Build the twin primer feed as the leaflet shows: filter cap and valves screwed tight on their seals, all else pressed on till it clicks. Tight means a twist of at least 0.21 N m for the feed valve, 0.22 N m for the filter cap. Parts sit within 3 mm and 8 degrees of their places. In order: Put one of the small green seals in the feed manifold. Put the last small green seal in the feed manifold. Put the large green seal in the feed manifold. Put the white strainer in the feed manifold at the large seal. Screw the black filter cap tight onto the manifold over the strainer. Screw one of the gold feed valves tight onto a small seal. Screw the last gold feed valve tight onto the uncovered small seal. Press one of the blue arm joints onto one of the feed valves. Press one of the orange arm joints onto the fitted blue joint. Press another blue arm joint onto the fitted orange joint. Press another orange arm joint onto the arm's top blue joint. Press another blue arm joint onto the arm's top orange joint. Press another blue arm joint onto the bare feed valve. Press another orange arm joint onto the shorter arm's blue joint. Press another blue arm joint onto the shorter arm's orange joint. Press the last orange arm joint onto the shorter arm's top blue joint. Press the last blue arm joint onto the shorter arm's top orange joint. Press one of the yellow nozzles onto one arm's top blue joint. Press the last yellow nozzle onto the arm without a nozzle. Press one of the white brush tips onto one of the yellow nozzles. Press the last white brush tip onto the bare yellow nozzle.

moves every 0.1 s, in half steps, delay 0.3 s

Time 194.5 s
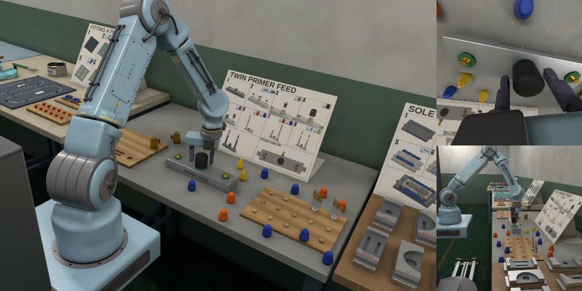C528 R503654502500600500400500510052e460538476

R499500508500462500500
R497500510500464500500
R497500510500464500500
R497500508500462500500
R495500508500462500500
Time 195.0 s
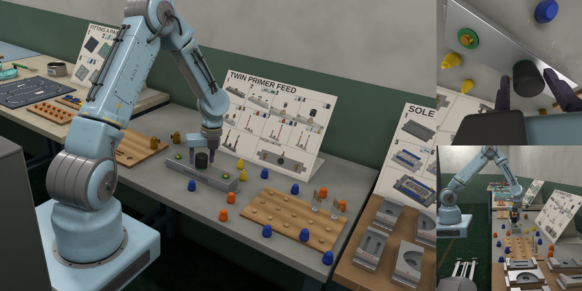C528 R503654504501600500403500477052e462538475

R495500508500462500500
R495500508500462500500
R493500507500462500500
R493500505500462500500
R493500505500462500500
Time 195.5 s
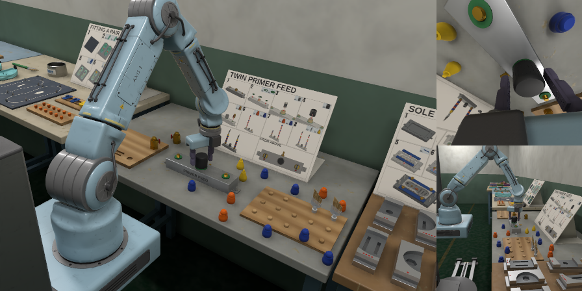C528 R502654507501600500419501442052e465538473

R493500505498462500500e513498491
R493500505498462500500
R493500505500462500500
R491500505500462500500
R492500503500462500500
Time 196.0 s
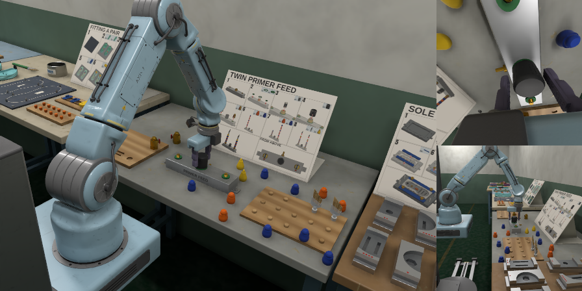C528 R500654508501600500442500419052e467537471

R492500501500462500500
R492500501500462500500
R492500501500464500500
R490500501500462502500
R490500499500462502500
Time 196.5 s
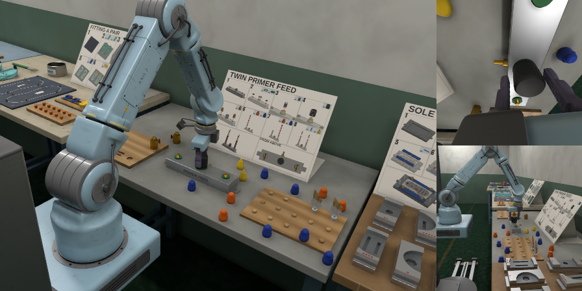C528 R498654509501600500475500403052e469537470

R492500499500462500500
R492500499500462500500
R492500499500464500500
R492500499500462500500
R490500497500462500500
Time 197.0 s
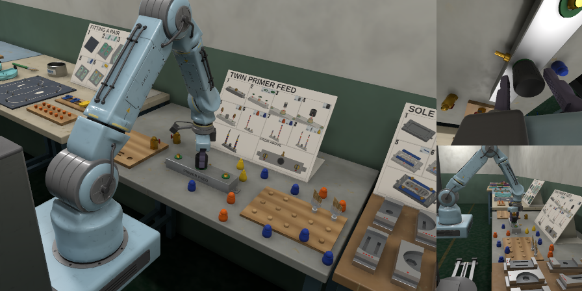C528 R496654509500600500511500401052e472536468

R492500495500462500500
R492500495500462500500
R492500497500464500500
R492500495500462500500
R495500493500462500500
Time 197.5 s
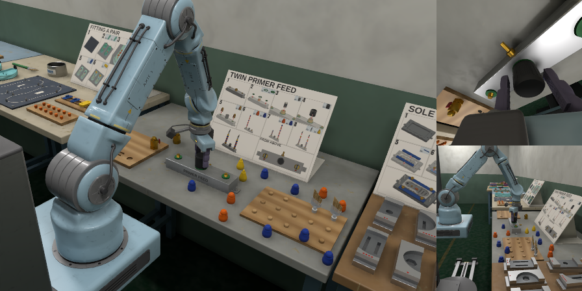C528 R493654508500600500549500413052e474536465

R495500493500462500500
R495500493500462500500
R495500493500462500500
R497500492500464500500
R497500494500462500500
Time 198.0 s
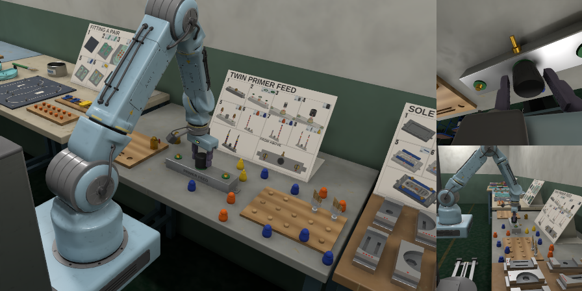C528 R492654507500600500574500433052e476535463

R497500494500462500500
R497500492500462500500
R497500492500462500500
R497500492500462500500
R499500490500464500500
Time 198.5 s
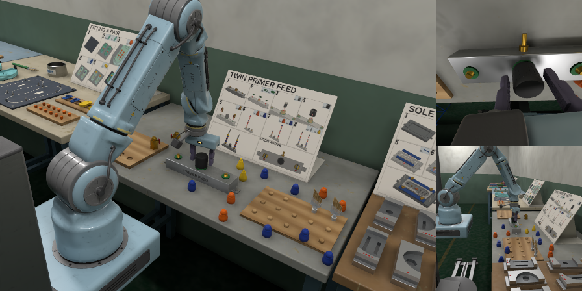C528 R491654505500600500593500464052e478535461

R499500490500464500500
R501500490500462500500
R501500492500462500500
R501500492500462500500
R501500492500462500500
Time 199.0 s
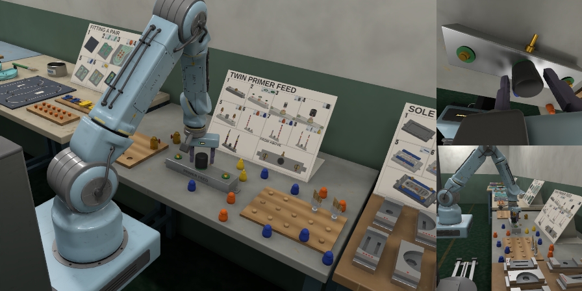C528 R490653503500600500600500499052e481535458

R503500492500464500500
R503500492500462500500
R503500490500462500500
R505500492500462500500
R507500493500462500500e522506484
